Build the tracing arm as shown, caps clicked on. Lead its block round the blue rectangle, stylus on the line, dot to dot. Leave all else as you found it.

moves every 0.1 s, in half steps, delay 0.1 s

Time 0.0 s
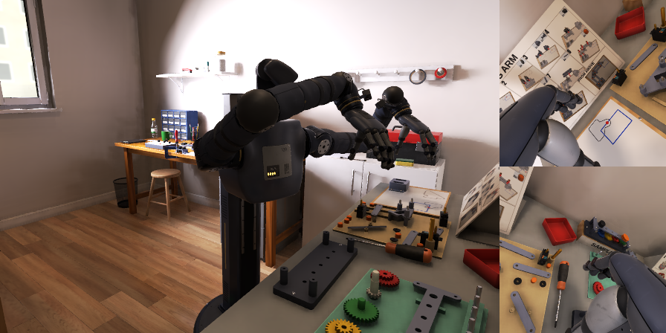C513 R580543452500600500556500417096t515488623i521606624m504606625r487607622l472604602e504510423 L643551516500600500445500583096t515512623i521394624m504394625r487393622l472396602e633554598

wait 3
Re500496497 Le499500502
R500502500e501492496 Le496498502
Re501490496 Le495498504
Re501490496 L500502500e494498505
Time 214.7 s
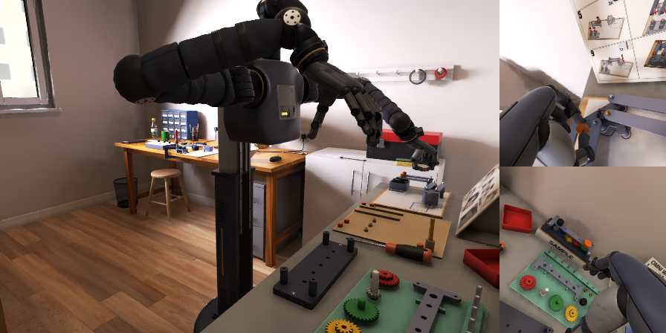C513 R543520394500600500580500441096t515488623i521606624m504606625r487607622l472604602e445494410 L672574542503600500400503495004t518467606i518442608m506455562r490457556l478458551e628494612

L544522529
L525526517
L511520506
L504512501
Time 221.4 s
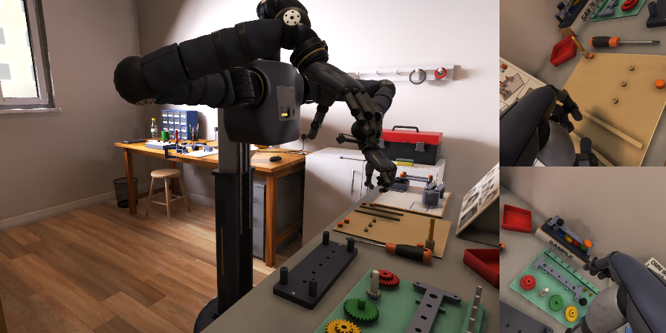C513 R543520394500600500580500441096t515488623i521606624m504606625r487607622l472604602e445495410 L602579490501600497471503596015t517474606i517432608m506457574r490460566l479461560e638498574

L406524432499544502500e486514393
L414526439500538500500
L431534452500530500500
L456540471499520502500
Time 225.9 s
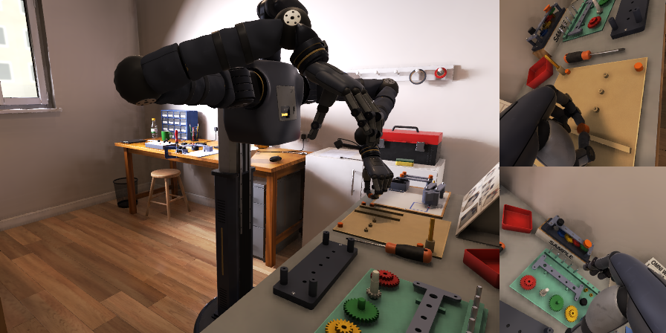C513 R543520394500600500580500441096t515488623i521606624m504606625r487607622l472604602e445495410 L602582490500600496490504599003t518467606i518442609m506455563r490457556l478458551e639497571

L604476568503472500500e479500623
L605476570501472498500e469502615
L605480573500474500500e463498600
L606486572500474500500e461502594
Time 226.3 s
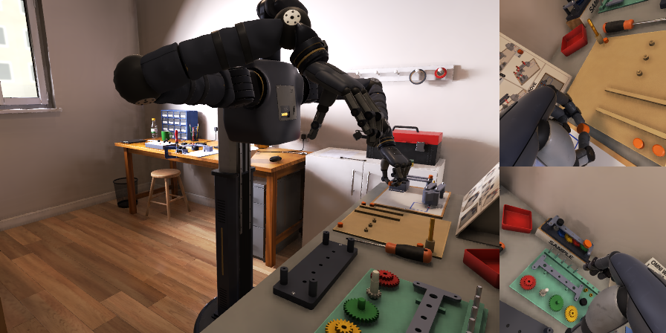C513 R543520394500600500580500441096t515488623i521606624m504606625r487607622l472604602e445494410 L625577505501600496470504595003t518467606i518442609m506455562r490457556l478458551e634495598

L608490573501472498500e461506581
L608490573501472498500
L609490571500472500500
L609496571502472501500
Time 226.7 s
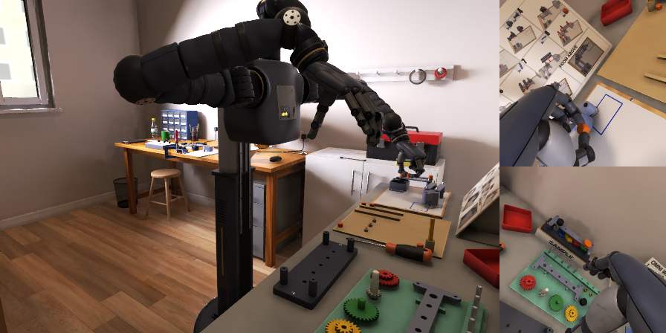C513 R542520394500600500580500441096t515488623i521606624m504606625r487607622l472604602e445494410 L652574524502600496448504585003t518467606i518442609m506455562r490457556l478458551e623495619

L602500564500474500500
L591504555501478498500
L571512545501482498500
L548520529500488500500
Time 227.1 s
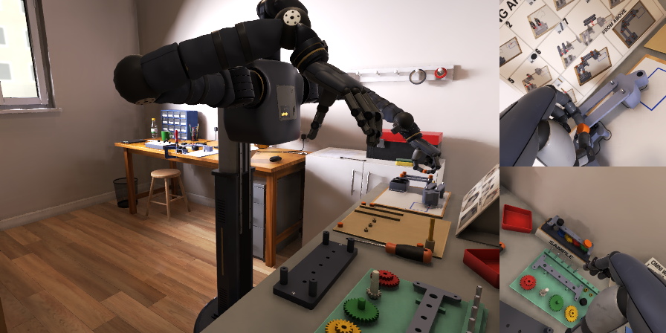C513 R543520394500600500580500441096t515488623i521606624m504606625r487607622l472604602e445494410 L670575536502600497435503576003t518467606i518442609m506455562r490457556l478458551e621496622

L527524518500492500500
L510522507
L502514501
L499506502501500498500
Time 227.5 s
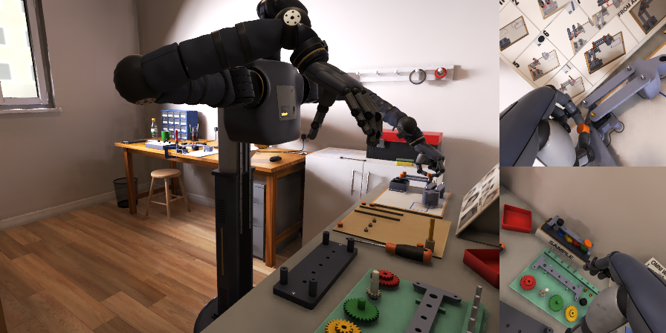C513 R543520394500600500580500441096t515488623i521606624m504606625r487607622l472604602e445494410 L675580539502600497432503573003t518467606i518442609m506455562r490457556l478458551e622497620

hold
L500500500
hold
hold
L503502500
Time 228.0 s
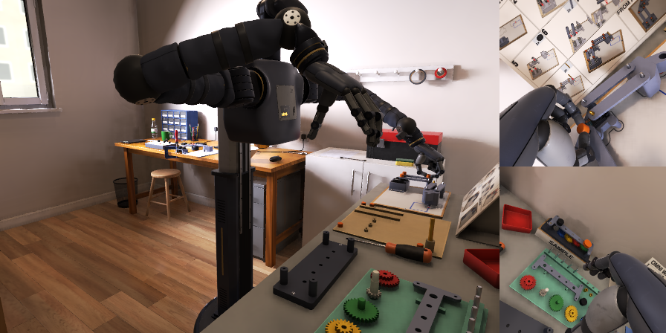C513 R543520394500600500580500441096t515488623i521606624m504606625r487607622l472604602e445494410 L675580539503600498432504573003t518467606i518442609m506455562r490457556l478458551e622497620

L504508498
L501514498
L500512500
hold
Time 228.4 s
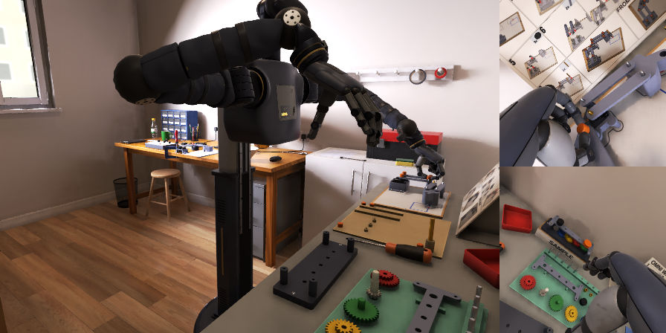C513 R543520394500600500580500441096t515488623i521606624m504606625r487607622l472604602e445494410 L675582539503600498432504573003t518467606i518442609m506455562r490457556l478458551e623497620

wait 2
Lt500499499i501503498
L502500501t499500500i500501500
Lt500502500i500499500
Lt500503501i499497500
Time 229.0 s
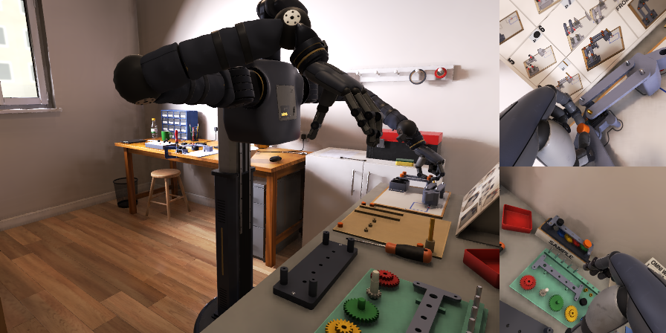C513 R543520394500600500580500441096t515488623i521606624m504606625r487607622l472604602e445494410 L675582539503600498432504573004t518467606i518441609m506455562r490457556l478458551e623498619

Lt500504500i499496499
Lt500508501i499490499m500501503r500501502l500501501
Lt499506500i499492499m500501506r500503503l501503503
Lt500502500i500495500r500502506l500502505
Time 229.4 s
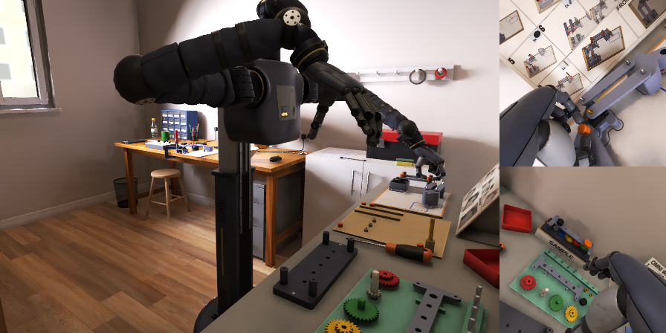C513 R543520394500600500580500441096t515488623i521606624m504606625r487607622l472604602e445494410 L675582539503600498432504573011t518472607i518437608m506455563r490457556l478459551e623498619

Li500499500m500500506r500501504
Lm500500506r500500503l500500503
Lm500501505r500500502l500499503
L500496500r500500502
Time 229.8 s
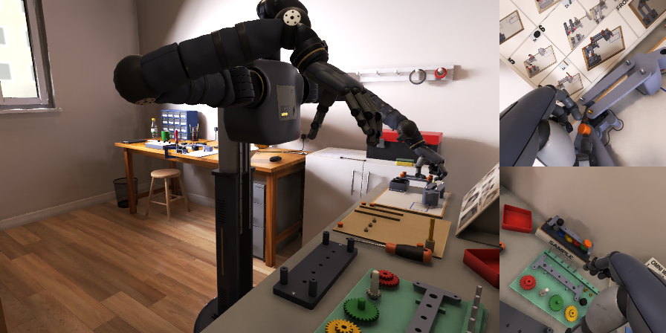C513 R543520394500600500580500441096t515488623i521606624m504606625r487607622l472604602e445494410 L675582539503600498432504573015t517474607i517431608m506456572r490459562l478461556e623498619

L500488500r500500502l501500502
L500474500m500500501r500500502
L506474492r500500502
L518486476r500500502l500500501
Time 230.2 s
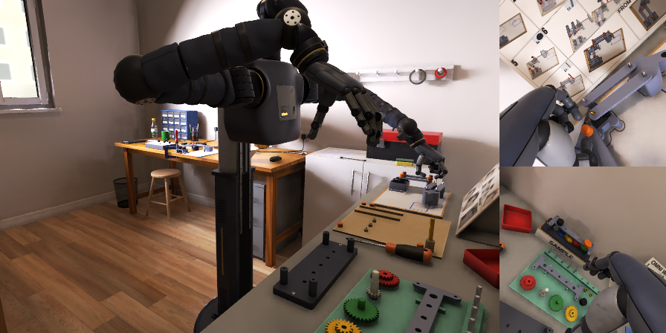C513 R543520394500600500580500441096t515488623i521606624m504606625r487607622l472604602e445494410 L676579539503600498432504573015t518474607i517431608m506457574r490460564l479461559e622497620

L520502475499500502500
L511514489
L503518500
L498516503
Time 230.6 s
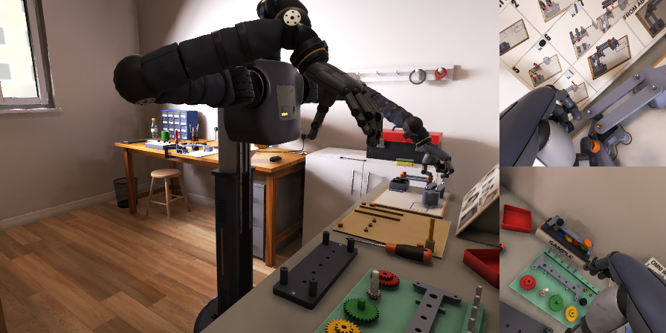C513 R543520393500600500580500441096t515488623i521606624m504606625r487607622l472604602e445494410 L679580535502600497432503573015t518474607i517431608m506457574r490460566l479461559e625497616

L495516504
L495520504t500501501
L498520503t500503502
Lt501503503
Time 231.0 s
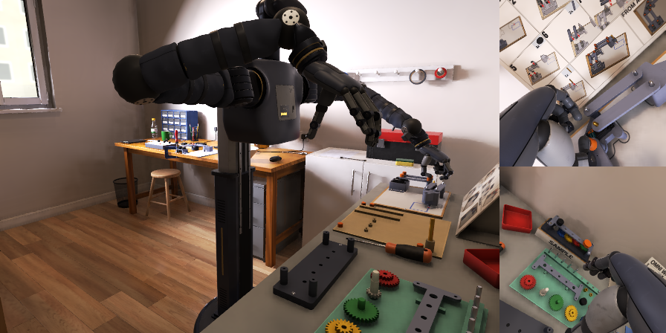C513 R542520394500600500580500441096t515488623i521606624m504606625r487607622l472604602e445494410 L678581535502600497432504573013t516472604i517431608m506457574r490460566l479460559e625498616

Lt502504504
hold
Lt502505504
L499508504
L499492504t503505505
L486478492t503505505
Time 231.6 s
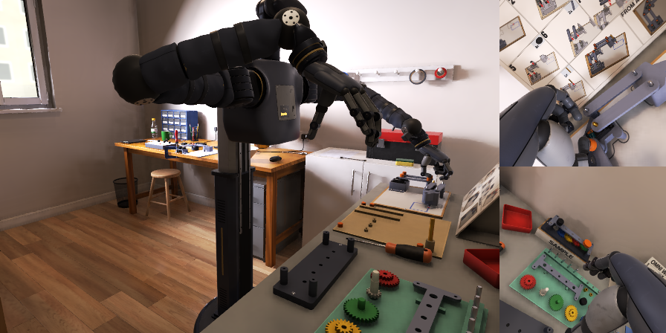C513 R542520394500600500580500441096t515488623i521606624m504606625r487607622l472604602e445494410 L678580535502600497432503573015t517474606i517431608m506457574r490460566l479460559e625497617

L458470473
L429474455t499499499
L408486442t498497497
L397492434e518500473
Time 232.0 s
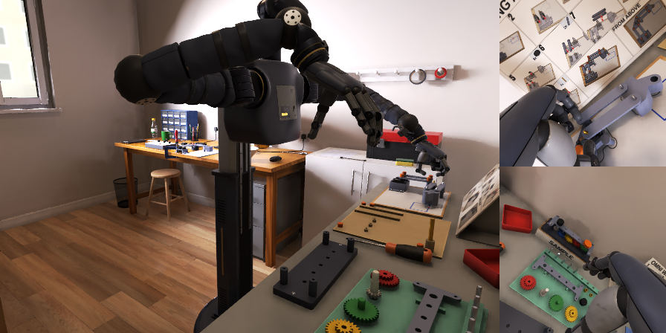C513 R543520394500600500580500441096t515488623i521606624m504606625r487607622l472604602e445494410 L669576530502600497432504573019t519478609i517431608m506457574r490460566l479460559e624497618

L392492430e522500459
L391494429e529506446
L390498426e535510428
L393502426
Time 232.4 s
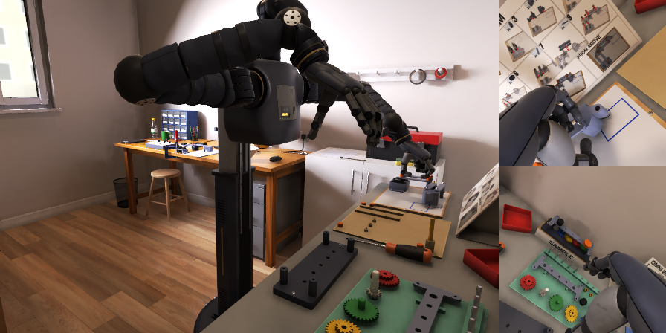C513 R543520394500600500580500441096t515488623i521606624m504606625r487607622l472604602e445494410 L643574513503600497432504573016t517475607i517431608m506457574r490460566l479460559e631499605

L395504430
L394506431e528524391
L392508430e522526376
L391512432e510534366
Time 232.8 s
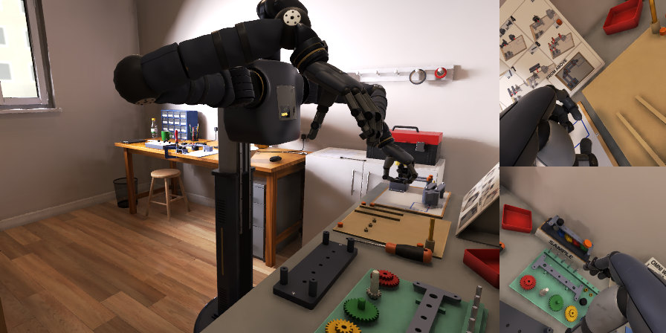C513 R543520394500600500580500441096t515488623i521606624m504606625r487607622l472604602e445495410 L623575498502600497432504573016t517475607i517431608m506457574r490460566l479460559e636502588

L392514434e495540362
L393516436e480542361
L393516436e468542364
L392520434e453546368
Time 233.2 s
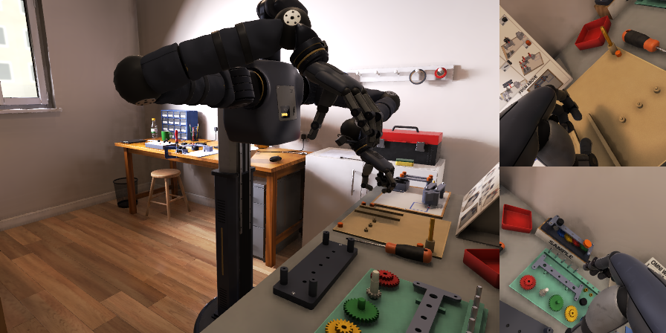C513 R543520394500600500580500441096t515488623i521606624m504606625r487607622l472604602e445495410 L599578483502600497431504573016t517475607i517431608m506457574r490460566l479460559e636511559

L393530433e438554377
L405536440e435550397
L423542453e440544424
L449544471e456536456
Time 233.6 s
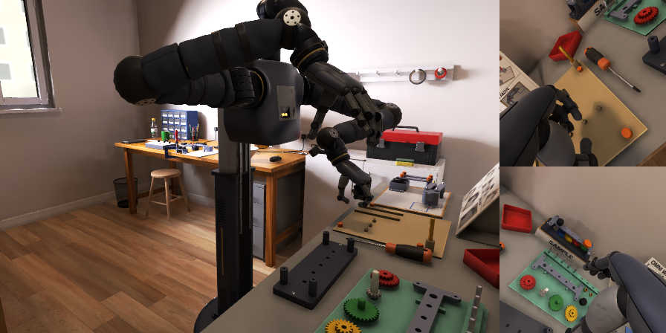C513 R542520393500600500580500441096t515488623i521606624m504606625r487607622l472604602e445495410 L574585467502600497432504573016t517475607i517431608m506457574r490460566l479460559e621524528

L475542490
L493532502
hold
hold
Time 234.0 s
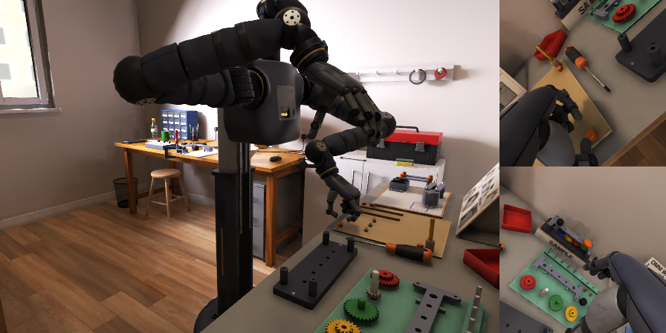C513 R542520394500600500580500441096t515488623i521606624m504606625r487607622l472604602e445494410 L569593465502600497432504573016t517475607i517431608m506457574r490460566l479460559e618528526

L500500500
hold
L499506502
L495518504
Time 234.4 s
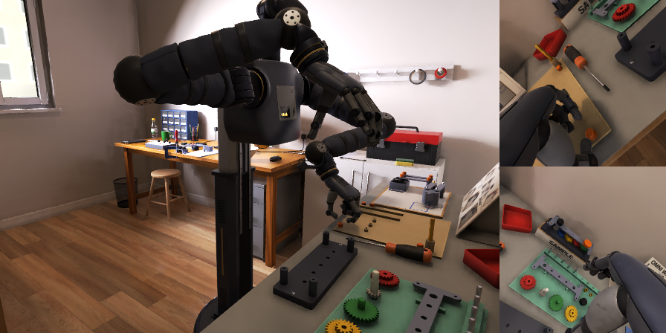C513 R542520394500600500580500441096t515488623i521606624m504606625r487607622l472604602e445495410 L569593465502600497432504573016t517475607i517431608m506457574r490460566l479460559e618528526

L495526504
L498522503
L499514502
hold
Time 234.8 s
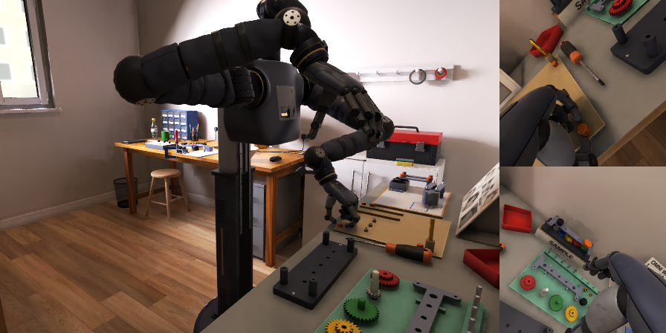C513 R542520394500600500580500441096t515488623i521606624m504606625r487607622l472604602e445495410 L568598466502600497432504573016t517475607i517431608m506457574r490460566l479460559e617531527

hold
hold
Lt500496500i500505500
hold
Li500505500
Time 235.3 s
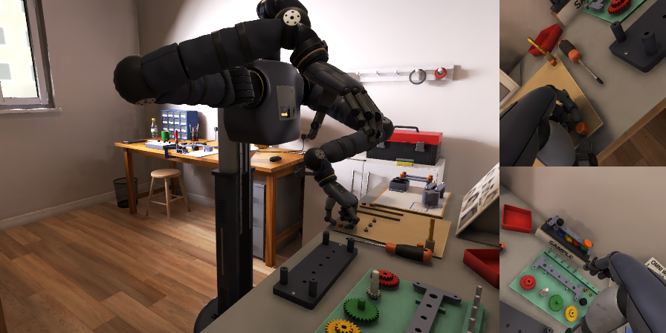C513 R542520394500600500580500441096t515488623i521606624m504606625r487607622l472604602e445495410 L568598466502600497432504573012t517472607i517435608m506457574r490460566l479460559e617531527

Lt501497500i501505500
Lt500503500i501505500
Li501505500
Li500505500
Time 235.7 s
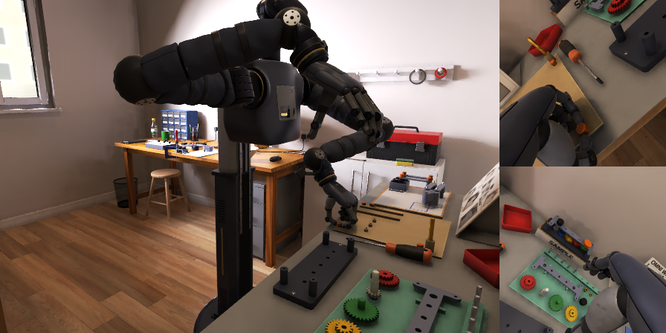C513 R542520394500600500580500441096t515488623i521606624m504606625r487607622l472604602e445495410 L568598466502600497432504573009t517472607i518440608m506457574r490460566l479460559e617531527

Li500505500
Li500505500
Li501505500
Lt500499500i500501500
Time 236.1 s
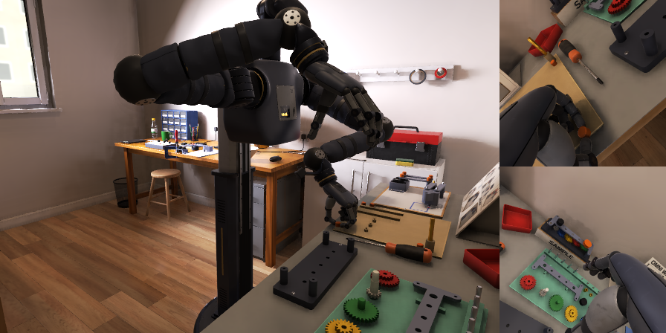C513 R542520394500600500580500441096t515488623i521606624m504606625r487607622l472604602e445495410 L568598466502600497432504573008t517475607i519446608m506457574r490460566l479460559e617531527

Lt500496499i500502499m500500499r500500499l500500499
Lt501493498i501503497m500500497r500500497l500500497
Lt501495498l501500497
Lt500496498i501506497m500500497r500500497
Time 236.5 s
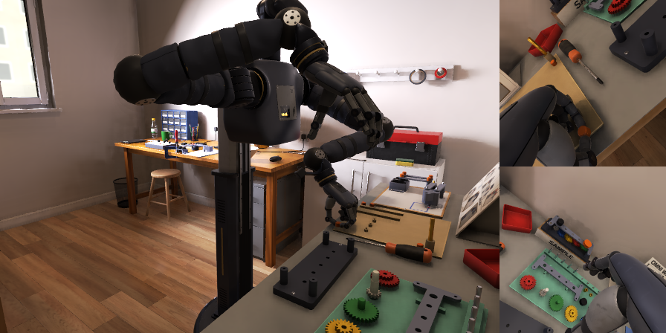C513 R543520394500600500580500441096t515488623i521606624m504606625r487607622l472604602e445495410 L568598466502600497432504573005t518470606i519445608m506457572r490460563l479460557e617531527

Li501506498m500500497r500500497l501499498
Lm500500497l500500498
Lm500500497r500500497l500500498
Lm500500497r500500497l500500498
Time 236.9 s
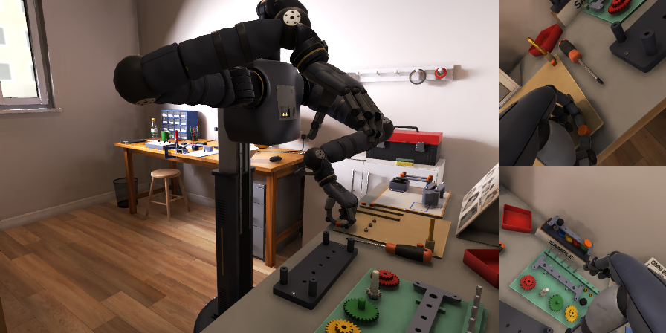C513 R543520394500600500580500441096t515488623i521606624m504606625r487607622l472604602e445494410 L568598466502600497432504573004t518470607i520445608m507456569r490460561l479460555e617531527

hold
L500494500i500506497m500500497r500499497l500499498
L500482500e503484492
L503464502
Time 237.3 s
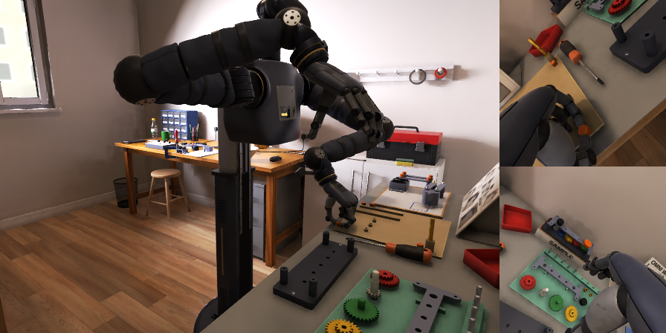C513 R543520394500600500580500441096t515488623i521606624m504606625r487607622l472604602e445495410 L568597466502600497432504573004t518470607i519445608m507456566r491459558l479459553e617531527

L506444505m500499498r499499499l500499499
L531440516501494498500
L568448537501486498500e546462545
L594458555500482500500e560458576
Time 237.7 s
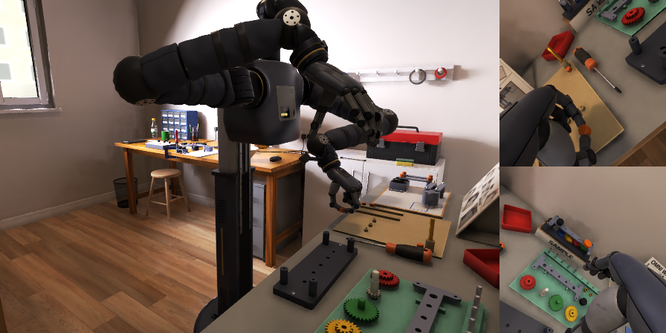C513 R542520394500600500580500441096t515488623i521606624m504606625r487607622l472604602e445495410 L573586468503600497429504571005t518470607i519445608m507455563r490458556l478458552e621525528

L608466563500482500500t500498499r500499500e561458598
L607472567500482500500e553464609
L603476569502480501500e542466613
L600480570502480501500e529466610
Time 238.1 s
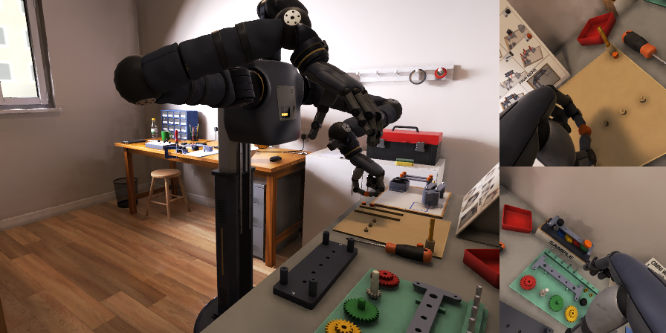C513 R543520394500600500581500441096t515488623i521606624m504606625r487607622l472604602e445494410 L599578485503600498419503558005t518470607i519445608m507455563r490457556l478458551e635515555

L600484564500480500500t500499499i501504498m500500501e520468609
L601486562500480500500t500500499m500500502r500500502l501501501e510470606
L606484562501480498500t499500499m500500503r500501503l501501502e502468605
L610486564501478498500m500501503e494468599
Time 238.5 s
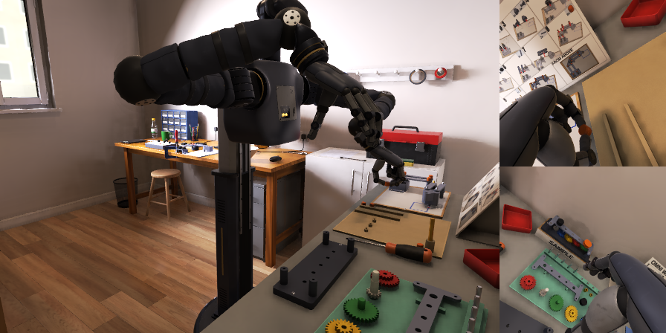C513 R543520394500600500580500441096t515488623i521606624m504606625r487607622l472604602e445495410 L622574499503600498411503545005t518471607i519446608m507456565r490458558l479459552e637507579

L610490564500478500500r500501502l500501502
L611494565500480500500t500499499m500500502
L614496568501480498500t500498499i500504497m500500501
L613500569501480498500i501505497m500499500r500500499l500499500e478486569
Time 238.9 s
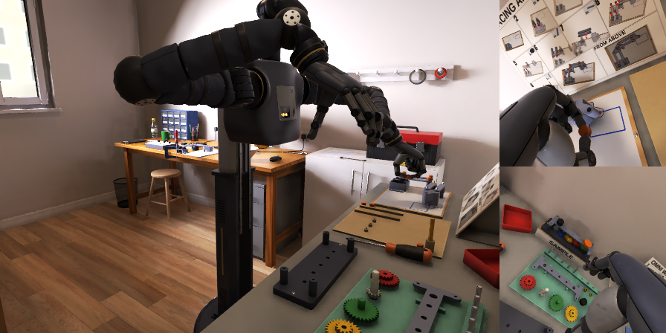C513 R542520394500600500580500441096t515488623i521606624m504606625r487607622l472604602e445495410 L646573514503600499405503530005t517471607i519446608m507456567r490459560l478460554e633503599

L612504568498480499500t500497499m500500498r500499498l500499499e479488554
L604508565498480499500t500498499e481492544
L593510559500482500500m500500498l501500499e488494526
L573514546500486500500t501498498l501500499
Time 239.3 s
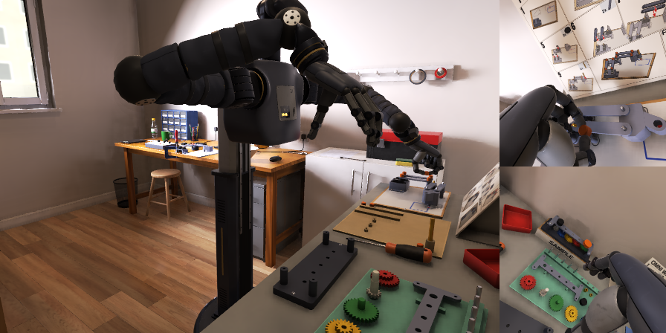C513 R543520394500600500580500441096t515488623i521606624m504606625r487607622l472604602e445494410 L669574528503600499401503516005t517470607i519446608m507456566r490458558l478459553e629501609

L547522531501492498500t501497498m500499498r500499498l500499498
L525526517501496498500
L511522506
L502514501m500500499
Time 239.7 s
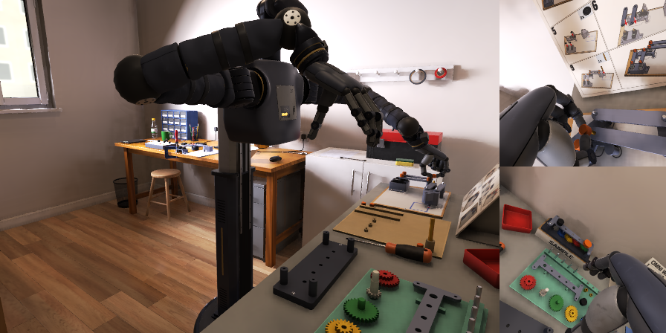C513 R543520394500600500580500441096t515488623i521606624m504606625r487607622l472604602e445494410 L676579533503600500401503512005t518470607i519445608m507455564r490457557l478458551e629502609

hold
hold
hold
L500502497
L501502496
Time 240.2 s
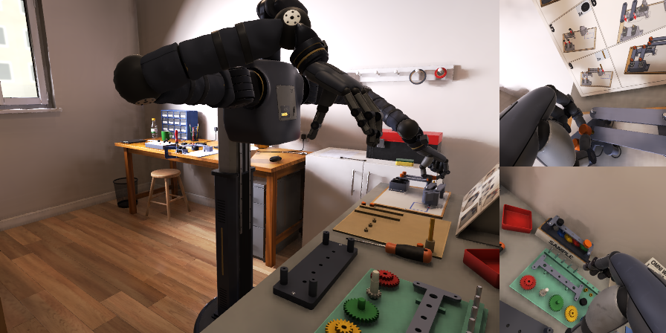C513 R543520394500600500580500441096t515488623i521606624m504606625r487607622l472604602e445494410 L676580533504600500401504512005t518470607i519445608m507455563r490457556l478458551e629503609

hold
L501500498499498502500
L500500500
L500500500500500500500
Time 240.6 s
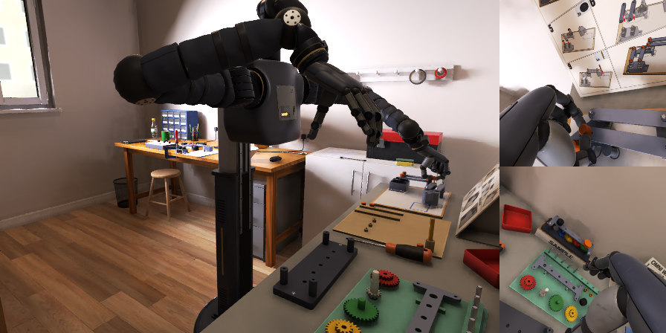C513 R543520394500600500580500441096t515488623i521606624m504606625r487607622l472604602e445494410 L676580532503600499401503511005t518470607i519445608m507455563r490457556l478458551e629503608

hold
L499500502
hold
L500506500
L500512500
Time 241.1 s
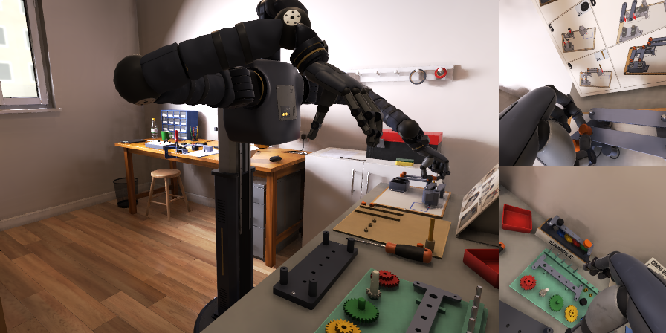C513 R543520394500600500580500441096t515488623i521606624m504606625r487607622l472604602e445494410 L676581533503600500401503511005t518470607i519445608m507455563r490457556l478458551e629503608

L500510500
hold
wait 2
Lt499499499i500503498
Lt500501500i500501500
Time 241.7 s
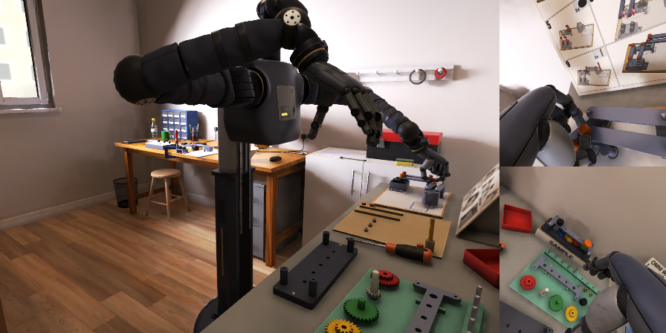C513 R543520394500600500580500441096t515488623i521606624m504606625r487607622l472604602e445494410 L676582533503600500401503511005t518470607i519445609m507455563r490457556l478458551e629504608

Lt500502500i500499500
L500500500t500503501i500497500
Lt500504501i500496500
Lt500508501i499488499m500501503r500501502l500501501
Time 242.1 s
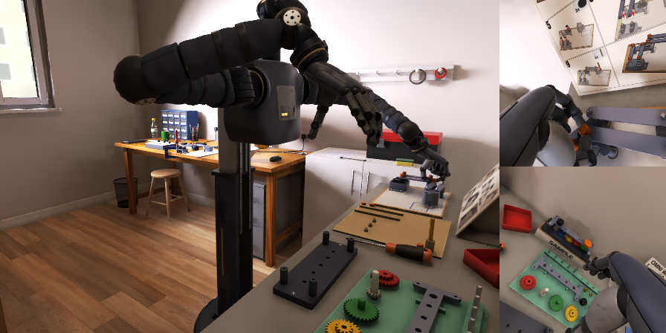C513 R543520394500600500580500441096t515488623i521606624m504606625r487607622l472604602e445494410 L676582533503600500401503511008t517472607i519443609m507455563r490457556l478458551e629504608

Lt500505499m500501506r500502504l501502505
Lt500500498i499492499r500501503l500501503
Lt500496499i499497500m500500506r500501507l501501505
Lm500500506r500501505l501501504
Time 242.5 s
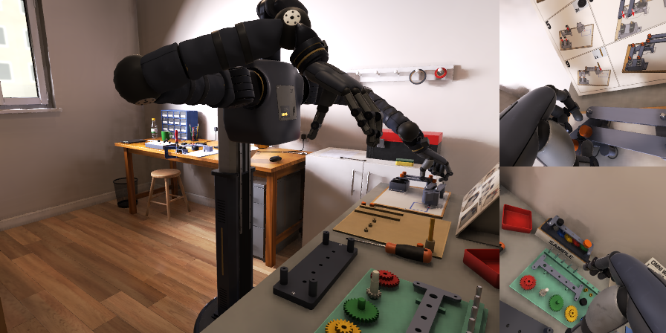C513 R543520394500600500580500441096t515488623i521606624m504606625r487607622l472604602e445494410 L676582533503600500401503511018t517478607i518433608m507456568r490459560l478460555e629504608

Lr500501505l501501504
L500498500
L500490500l500500501
L498478499
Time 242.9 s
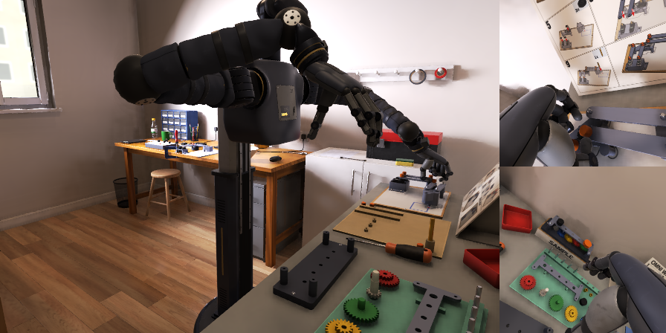C513 R543520394500600500580500441096t515488623i521606624m504606625r487607622l472604602e445494410 L676582533503600500401503511015t517474607i517432608m507456574r490460565l479461559e629503608

L507476498
L526484492
L527498491501502498500
L513514493
